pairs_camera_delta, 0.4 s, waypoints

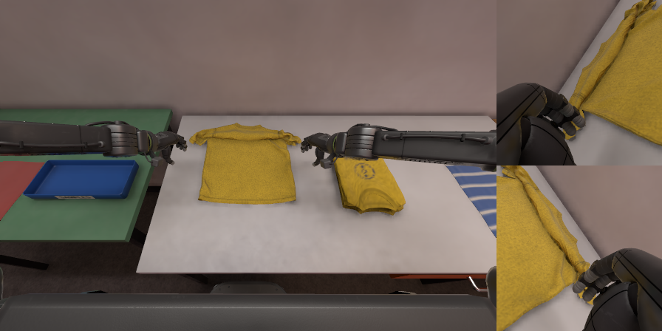R 199 -30 626, -4 51 86, -42 -79 45, 45, tips 13 10 104, 18 68 105, 3 68 105, -11 69 102, -23 70 92. L -228 -35 627, 3 51 86, -45 77 -45, 46, tips 13 -10 105, 18 -68 105, 3 -68 105, -11 -69 102, -23 -70 92. Base. Head 0 54. Camera 1452, 0 -58 -81

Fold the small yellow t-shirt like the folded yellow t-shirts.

R: position x=-2 y=+101 z=-37 rotation rx=-4.2 ry=-3.3 rz=-8.2 grip=+1 thumb thumb_x=+0 thumb_y=+0 thumb_z=+0 middle middle_x=+1 middle_y=+1 middle_z=+1 ring ring_x=+0 ring_y=-1 ring_z=+0 little little_x=-1 little_y=+0 little_z=+0 | L: position x=+25 y=+101 z=-36 rotation rx=-4.1 ry=+3.0 rz=+8.6 grip=-1 thumb thumb_x=+0 thumb_y=+0 thumb_z=+0 index index_x=+0 index_y=-1 index_z=+0 middle middle_x=+0 middle_y=+0 middle_z=+0 little little_x=+0 little_y=+0 little_z=+0 | base forward=+0 left=+0 turn_left=+0.0
